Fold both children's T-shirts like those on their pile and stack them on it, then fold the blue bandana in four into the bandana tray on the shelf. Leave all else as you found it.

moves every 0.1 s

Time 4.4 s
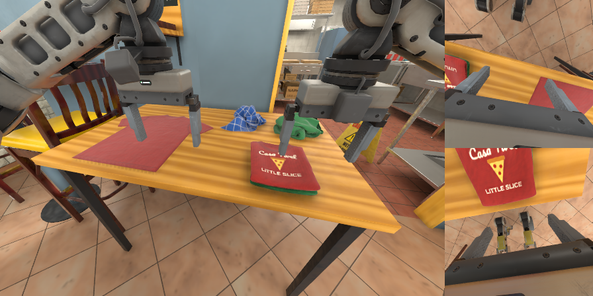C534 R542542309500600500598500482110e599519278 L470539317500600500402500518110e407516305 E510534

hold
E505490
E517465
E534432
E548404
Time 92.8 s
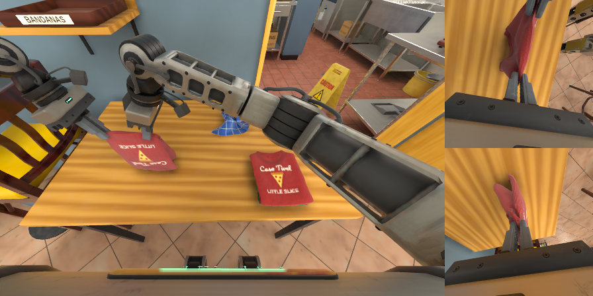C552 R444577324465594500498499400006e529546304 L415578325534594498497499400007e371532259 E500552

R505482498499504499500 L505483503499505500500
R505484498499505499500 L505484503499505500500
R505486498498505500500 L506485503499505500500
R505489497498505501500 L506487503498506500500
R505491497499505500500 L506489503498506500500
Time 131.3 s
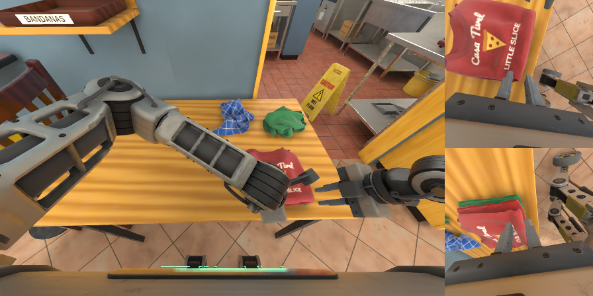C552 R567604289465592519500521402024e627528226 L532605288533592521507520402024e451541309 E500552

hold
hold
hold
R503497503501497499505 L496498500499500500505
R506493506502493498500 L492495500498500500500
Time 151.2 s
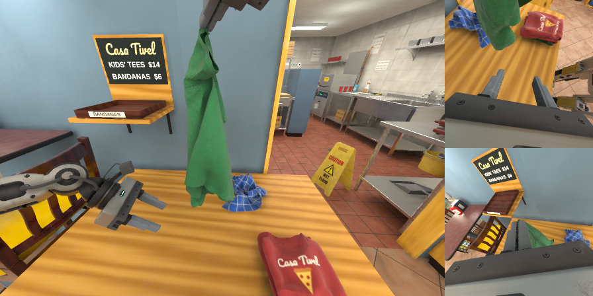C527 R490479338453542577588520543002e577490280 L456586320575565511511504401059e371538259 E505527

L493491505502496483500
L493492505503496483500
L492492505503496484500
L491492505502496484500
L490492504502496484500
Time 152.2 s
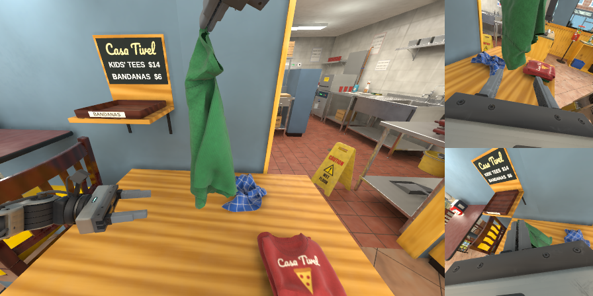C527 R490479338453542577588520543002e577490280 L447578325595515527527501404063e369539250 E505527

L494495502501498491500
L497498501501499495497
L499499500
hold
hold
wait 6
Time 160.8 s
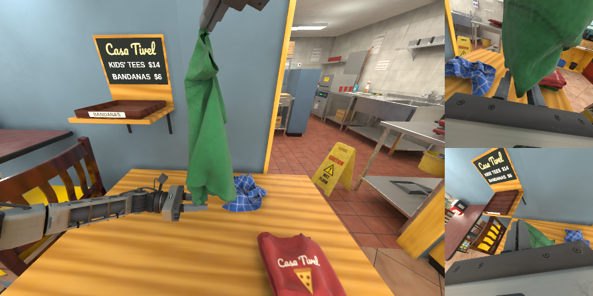C527 R490479338453542577588520543002e577490280 L485596342599509507507500400029e392558287 E505527

hold
hold
hold
L500500500500500500490
L500500500500500500490
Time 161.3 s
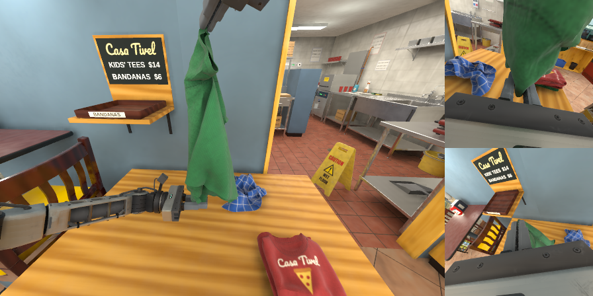C527 R490479338453542577588520543002e577490280 L485596342599509507507500400016e392558287 E505527

L500500500500500500496
hold
L500500500500500500494
L500500499500500500494
hold
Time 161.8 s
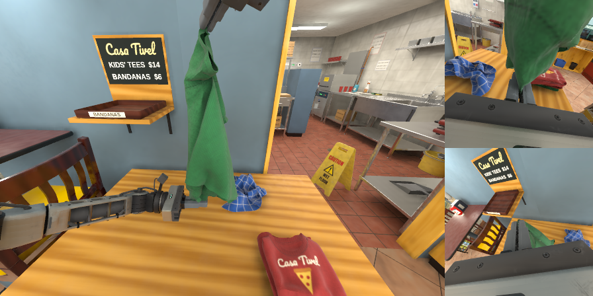C527 R490479338453542577588520543002e577490280 L485596342599509506506500400004e392558287 E505527

hold
hold
hold
hold
hold
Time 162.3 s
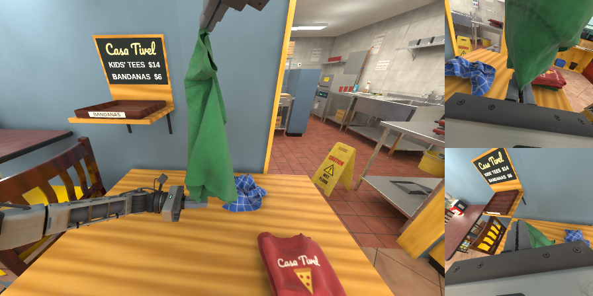C527 R490479338453542577588520543002e577490280 L485596341599509507507500400004e392558287 E505527

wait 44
R502500499 L496499500500500501500
R505500498499500501500 L491498500501499502500
R506500498 L488497500501499503500
R506501498498500500500 L487497501501499503500
R506501498498500500500 L486496501502498504500
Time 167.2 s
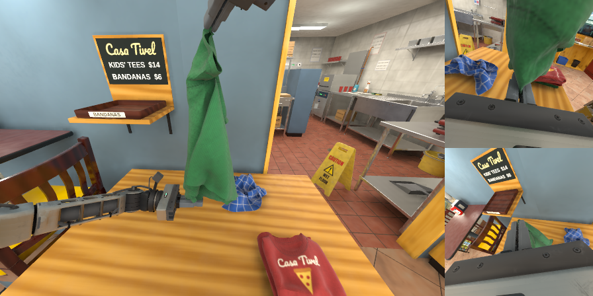C527 R492479338453543577588521542002e579490279 L481595342599512508508502400004e389555285 E505527

R506501497498500501500 L486496500502498504500
R507502496498500501500 L485495499501499504500
R508503497498500501500 L484495499501499504500
R508504497498500501500 L482495499502498504500
R507504496498500501500 L482494499502498504500
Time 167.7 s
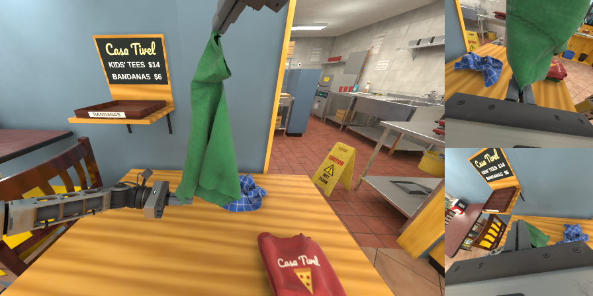C527 R496481336452545575588524541002e582492278 L472592341597520512511506401004e384550280 E505527

R507503496498500500500 L482493498502498505500
R507503496497500500500 L481492497502498505500e490486489
R507504495497500501500 L479491497502498505500
R506505495498500501500 L479491497502498505500
R506505495498500501500 L478491497502498505500
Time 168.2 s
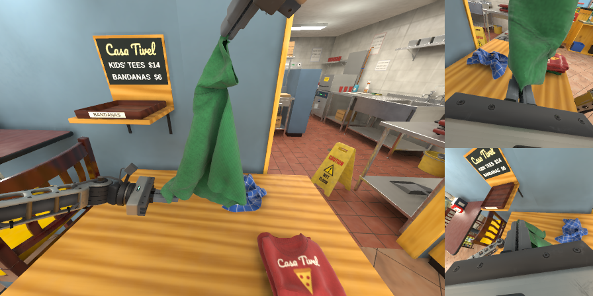C527 R499483334452548573588527540002e586493277 L461588340594528517514511402004e378544272 E505527

R505506495497500501500 L477490496502498505500
R505506495497500501500 L476490496502498505500
R504507494497500501500 L476489496502498506500
R503507494496501501500 L476488496502498507500
R502507495495502501500 L476487495502498507500
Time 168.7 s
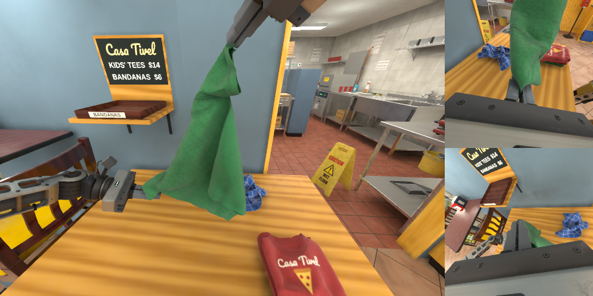C527 R502487331451551571587531538002e589495277 L448582338590538522517516403004e373539262 E505527

R501509494495502501500 L475486494503498507500
R501511493494502502500 L474485493503498508500
R501513492493502502500 L474484493503498508500
R501514492493502501500 L473484492503498508500
R501515491494502501500 L472483491503498509500
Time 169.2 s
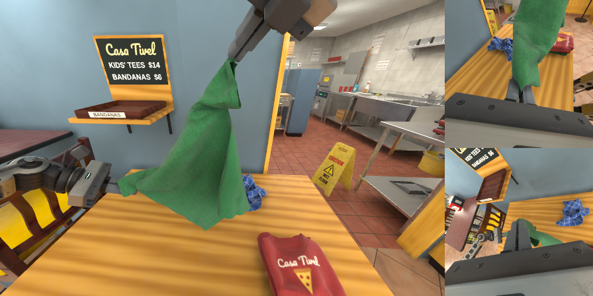C527 R502493327452558566588537531002e590496277 L434574334583549528518524405004e369537250 E505527

R501516491494503502500 L471481491503498509500
R501517491493503502500 L472479490504498509500
R500518492493502501500 L472479489504497508500
R500517491493502501500 L473480489503497508500e500504480
R500516491493503501500e503501498 L474481489503498509500e500506484
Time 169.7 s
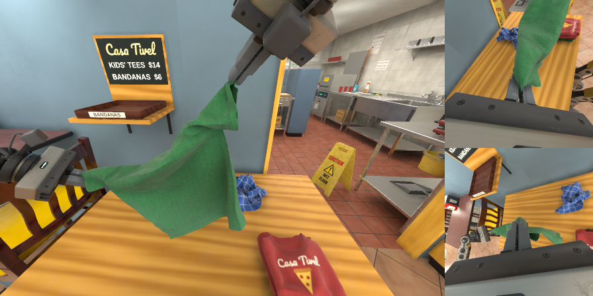C527 R503502322454564561588543521002e592498277 L419563329572559535518533407004e368536238 E505527

R500515492493503502500 L474481489503498509500
R500515492494502502500 L475481490503498508500
R501516492494502501500 L478484490502498508500
R500514492493502501500 L480484491502498507500
R499513493493503501500 L481484491501499506500
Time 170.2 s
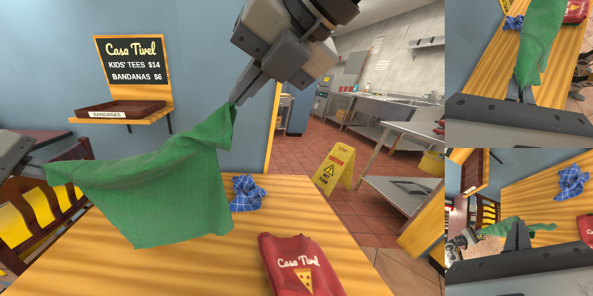C527 R503510318454570555587547512002e593499277 L406554323561568541516540410004e368538232 E505527

R499513493493503500500 L482484492501500506500
R498513493494503500500 L484485493501500505500
R497512494494503500500 L484486493500499505500
R496511494494503501500 L484487492500499505500
R495511494494503501500 L484487492500499505500
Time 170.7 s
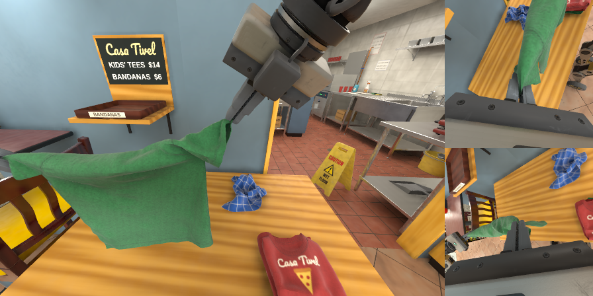C527 R501517314457576549587549501002e592500278 L397546319553573543513543411004e368538231 E505527

R495511494494502500500 L485488493500499505500
R496511494494502500500 L486488494500500505500
R495510495494502501500 L487488494500500504500
R495510495495503501500 L488489494500499504500
R495509496495503500500 L489490494501499505500
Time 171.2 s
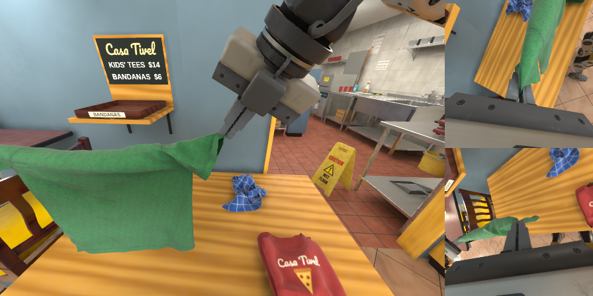C527 R499522311458580542586550492002e590500280 L389539315546577543510544411004e368538232 E505527

R495509496495502500500 L490490494501499505500
R495508496495502501500 L490490494500500504500
R495508496496502501500 L491491495500500503500
R495507497496502500500 L492492496500499503500
R495506497496501500500 L493493495500499503500
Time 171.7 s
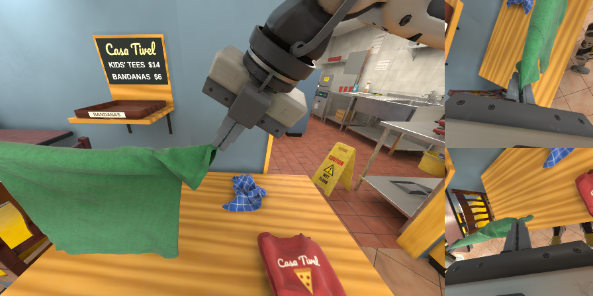C527 R496527309459583537586549484002e587501282 L384534312540580545508545411004e368537233 E505527

R495506497496501500500 L494494496500500503500
R496505497497501500500 L496495497500500503500
R498503499 L498496498
L499498499
hold
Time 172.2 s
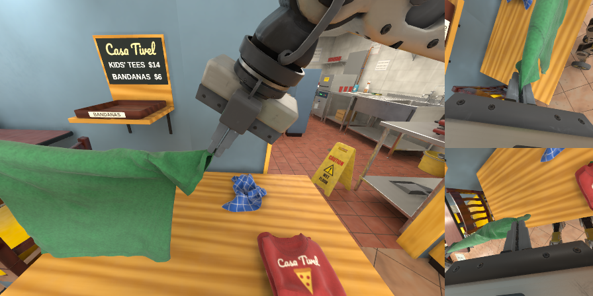C527 R494529308459585534585548481002e586501283 L382532311537582545507546411004e368537234 E505527

hold
R500500500500501500500
hold
R500500499500500500500
Re501497497
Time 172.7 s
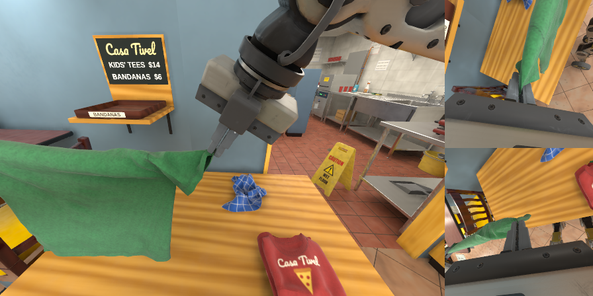C527 R494529308460585534585548481002e586501283 L382532311537582545507546411004e368537234 E505527

hold
hold
hold
hold
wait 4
R510498500499502501500 L510500501499501499500
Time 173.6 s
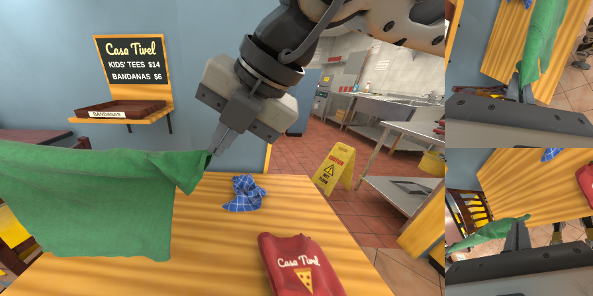C527 R494529308459585534585549480002e586500282 L382532311537582544507545411004e368536234 E505527

R520497499497505502500 L520499502
R528496498496506503500 L528497503498501499500
R531495498495507504500 L532496502497502498500
R534494499495508504500 L536496502496502498500
R538494500495509504500 L538496503497503498500
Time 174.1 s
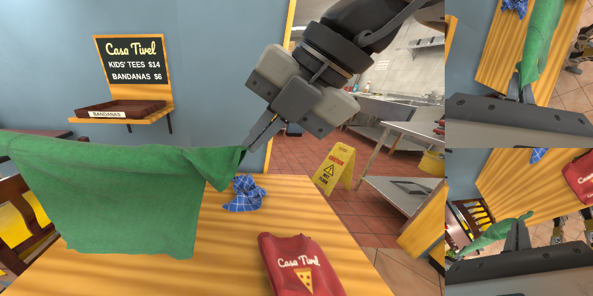C527 R511526307458585533578552466002e598504276 L399530312540583539505541409004e368535238 E505527

R541494498494510505500 L541496504497503498500
R542494496493510505500e529511474 L543495503496503498500
R543493497493510504500 L544495503496502498500
R543493498494510504500 L544496503496502497500
R542493498494510505500 L543495503496503497500
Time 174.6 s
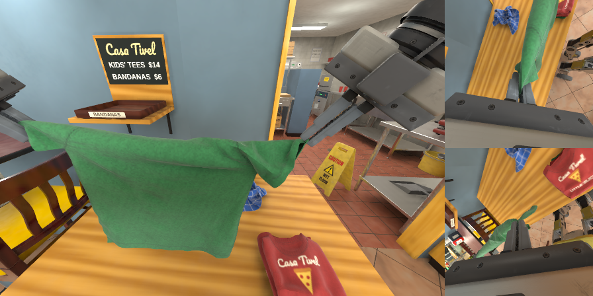C527 R534523306456584531565554446002e613511263 L422528314545584531502534406004e369531250 E505527

R541492498494510505500 L543493504496503497500e508488527
R540492497494509504500 L541494503496503498500e509486526
R538493497494509504500 L539494502497503498500
R535494498495508504500 L535496502497502498500
R532495498495508503500 L532496502497502498500
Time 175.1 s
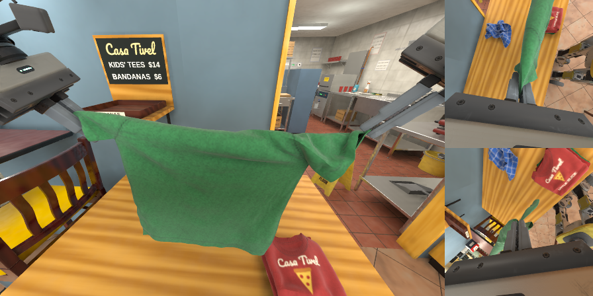C527 R554519305453583530550552431002e621517251 L443525315549584523499527404004e374525264 E505527

R528496498495507503500 L528497501497502498500
R523497498497505503500 L523498501498501498500
R514498499498503501500 L513499501499501499500
hold
hold
